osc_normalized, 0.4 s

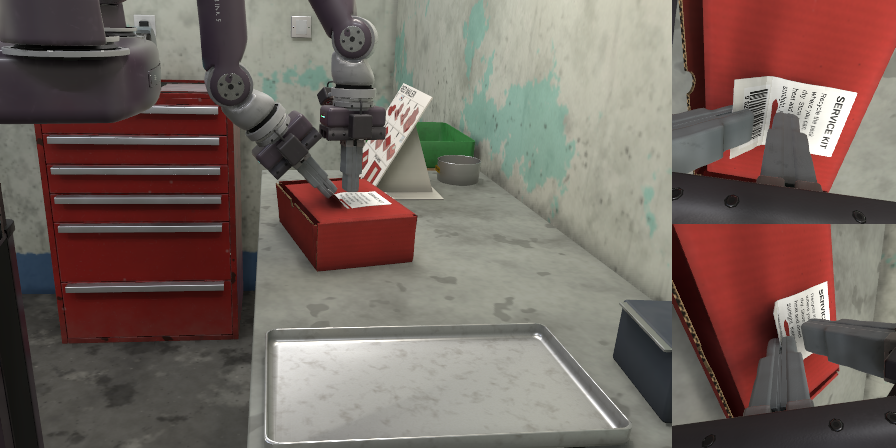R 399 -23 100, 68 5 -74, 73 5 68, 0. L 441 -18 104, -1 -4 -100, 100 7 -1, 0. Base. Camera 176 -943 358, 24 92 -32, 97 -24 3

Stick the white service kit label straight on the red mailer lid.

[0.000, 0.000, 0.000, 0.001, -0.002, -0.006, 1.00, -0.003, -0.026, -0.103, 0.005, 0.002, 0.004, 0.99, 0.000, 0.000, 0.000]
